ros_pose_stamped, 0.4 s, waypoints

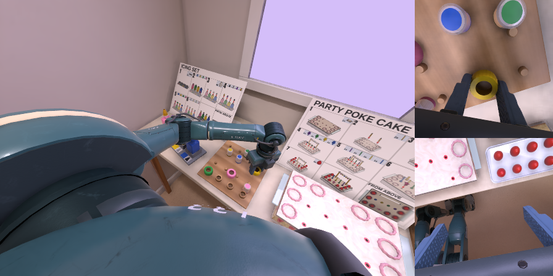R 300 -361 293, 0 0 -100, 0 -100 0, 110. L 460 76 24, 0 0 -100, 83 -56 0, 37. Base. Head 38 46. Camera 93 50 534, 55 43 -72, 62 -79 0
right_pose: {position: {x: 0.3003, y: -0.3610, z: 0.2927}, orientation: {x: -1.000, y: 0.000, z: 0.000, w: 0.000}}
right_gripper: {position: 0.1100}
left_pose: {position: {x: 0.4602, y: 0.0756, z: 0.0240}, orientation: {x: 0.884, y: 0.468, z: -0.002, w: 0.002}}
left_gripper: {position: 0.0366}
base: {forward: 0.0000, left: 0.0000, turn_left: 0.000}
head: {pan: 0.664, tilt: 0.804}

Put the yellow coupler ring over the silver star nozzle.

left_pose: {position: {x: 0.4582, y: 0.0903, z: 0.0633}, orientation: {x: 0.840, y: 0.542, z: -0.001, w: 0.002}}
left_gripper: {position: 0.0332}
base: {forward: 0.0000, left: -0.0002, turn_left: 0.000}
head: {pan: 0.662, tilt: 0.804}
